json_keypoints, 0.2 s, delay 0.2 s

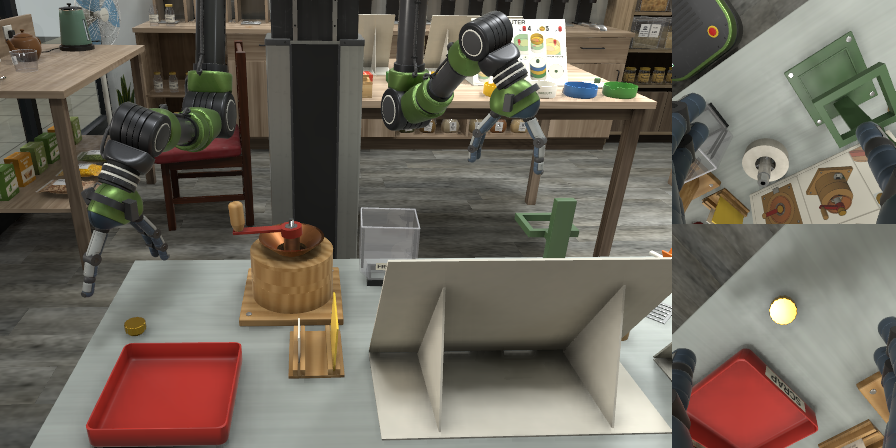R 558 -335 869, 0 0 -100, -82 57 0, 126, tips 0 -75 146, 12 74 147, -12 74 147. L 379 361 999, 0 0 -100, 62 79 0, 111, tips 0 64 148, 12 -64 148, -12 -64 148. Base. Camera 1419 -36 1356, -90 6 -43, 6 100 1
{"right": {"points": [558.4, -335.5, 989.4, 617.9, -377.1, 869.2, 498.3, -293.3, 869.6], "thumb": [0.0, -75.4, 145.7], "index": [11.5, 74.5, 146.8], "middle": [-11.5, 74.4, 146.6]}, "left": {"points": [378.9, 360.7, 1118.6, 419.3, 412.7, 998.8, 338.2, 309.7, 998.4], "thumb": [0.0, 63.9, 147.8], "index": [11.5, -64.2, 148.5], "middle": [-11.5, -64.2, 148.5]}, "base": [0.0, 0.0, 0.000]}

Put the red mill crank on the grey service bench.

{"right": {"points": [558.5, -335.3, 989.4, 618.0, -376.9, 869.2, 498.4, -293.1, 869.7], "thumb": [0.0, -75.3, 145.7], "index": [11.5, 74.3, 146.9], "middle": [-11.5, 73.7, 146.1]}, "left": {"points": [393.2, 280.3, 1119.7, 438.3, 315.2, 999.9, 348.0, 246.4, 999.6], "thumb": [0.0, 57.1, 147.9], "index": [11.5, -58.1, 148.1], "middle": [-11.5, -58.1, 148.1]}}
